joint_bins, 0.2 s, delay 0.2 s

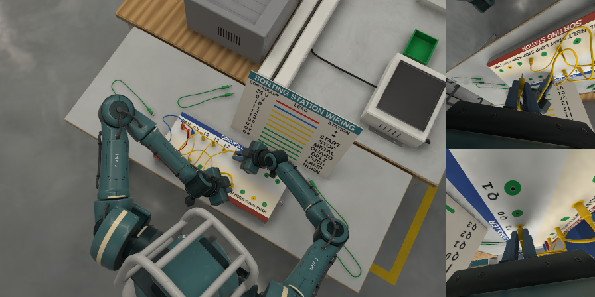R joints 68 15 -96 72 104 -42 -52, 477 85 77, -4 65 -76, -100 -8 -1, 10. L joints 106 32 -121 138 54 -55 75, 335 50 196, 32 -30 -90, 68 73 0, 11. Torso joints 471. Base. Camera 100 -52 1511, 25 13 -96, 48 -88 1

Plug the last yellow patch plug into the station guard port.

126 127 129 125 129 128 125 0 128 128 128 128 128 128 128 0 128 128 128 128
